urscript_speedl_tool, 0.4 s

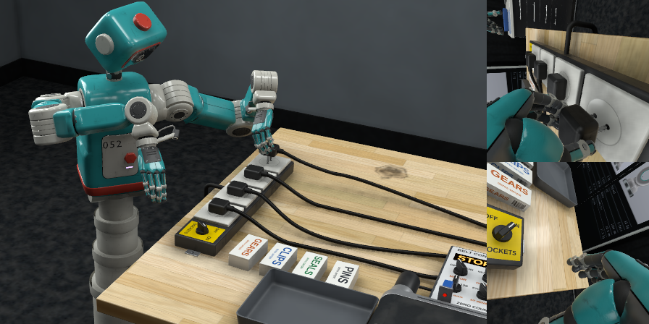R -155 792 1480, 0 100 0, 35 0 -94, 63, tips 10 -8 81, 14 69 82, 3 70 83, -8 70 80, -19 69 68. L 85 837 1795, 43 89 -16, 52 -10 85, 30, tips 11 -12 82, 11 -52 82, 2 -51 82, -8 -49 80, -18 -48 72. Camera 912, 1 44 90, 100 -3 0

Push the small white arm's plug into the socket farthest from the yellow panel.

speedl(in_tool([0.000, 0.000, 0.000, 0.00, 0.00, 0.00]), a=5) # right
rq_move(0) # right
set_thumb([0.000, 0.000, 0.000]) # right
set_index([0.000, 0.000, 0.000]) # right
set_middle([0.000, 0.000, 0.000]) # right
set_ring([0.000, 0.000, 0.000]) # right
set_little([0.000, 0.000, 0.000]) # right
speedl(in_tool([-0.001, 0.001, 0.004, 0.00, -0.01, 0.12]), a=5) # left
rq_move(195) # left
set_thumb([-0.004, 0.000, 0.000]) # left
set_index([0.000, 0.000, 0.000]) # left
set_middle([0.000, 0.000, 0.000]) # left
set_ring([0.000, 0.000, 0.000]) # left
set_little([0.000, 0.000, 0.000]) # left
